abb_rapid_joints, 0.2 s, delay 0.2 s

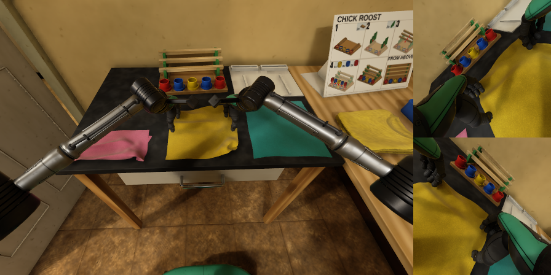R joints 56 35 -56 94 33 -68 42, 597 -116 827, 2 1 -100, 99 14 2, 53, tips 15 13 124, 21 81 125, 4 81 125, -13 81 121, -27 84 110. L joints 55 28 -55 91 28 -71 41, 600 82 827, 2 0 -100, -99 15 -1, 49, tips 15 -15 125, 21 -79 125, 4 -79 125, -12 -79 122, -28 -81 110. Torso joints 233. Base. Head -3 42. Camera 142 -4 1280, 64 -4 -76, -5 -100 1
T_ROB_R: MoveAbsJ [56.0,34.8,-56.3,93.6,32.7,-67.8,41.9], vmax, fine, tool0;
T_ROB_R: g_MoveTo 53.0;
T_ROB_R: Set_thumb [15.1,12.8,124.4];
T_ROB_R: Set_index [21.1,80.7,125.2];
T_ROB_R: Set_middle [3.9,81.0,125.2];
T_ROB_R: Set_ring [-12.6,81.5,121.4];
T_ROB_R: Set_little [-27.4,83.8,109.6];
T_ROB_L: MoveAbsJ [55.3,28.1,-54.8,91.1,28.4,-70.9,41.2], vmax, fine, tool0;
T_ROB_L: g_MoveTo 48.9;
T_ROB_L: Set_thumb [15.2,-14.8,124.5];
T_ROB_L: Set_index [20.8,-78.8,125.1];
T_ROB_L: Set_middle [4.0,-78.5,125.3];
T_ROB_L: Set_ring [-12.5,-79.0,121.7];
T_ROB_L: Set_little [-27.6,-81.0,109.5];
Set_torso [233.2];
Set_base [0.0,0.0,0.0];
Set_head [-3.0,42.0];

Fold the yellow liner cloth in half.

T_ROB_R: MoveAbsJ [55.4,34.0,-57.0,92.1,31.5,-66.8,41.8], vmax, fine, tool0;
T_ROB_R: g_MoveTo 52.8;
T_ROB_R: Set_thumb [15.1,12.6,124.4];
T_ROB_R: Set_index [21.1,80.9,125.2];
T_ROB_R: Set_middle [3.9,81.2,125.2];
T_ROB_R: Set_ring [-12.6,81.7,121.4];
T_ROB_R: Set_little [-27.3,83.8,109.6];
T_ROB_L: MoveAbsJ [54.2,27.6,-55.4,90.3,27.1,-69.6,41.8], vmax, fine, tool0;
T_ROB_L: g_MoveTo 48.6;
T_ROB_L: Set_thumb [15.2,-15.0,124.5];
T_ROB_L: Set_index [20.8,-78.7,125.1];
T_ROB_L: Set_middle [3.9,-78.4,125.3];
T_ROB_L: Set_ring [-12.5,-79.6,122.0];
T_ROB_L: Set_little [-27.6,-80.9,109.5];
Set_base [0.1,0.0,0.0];
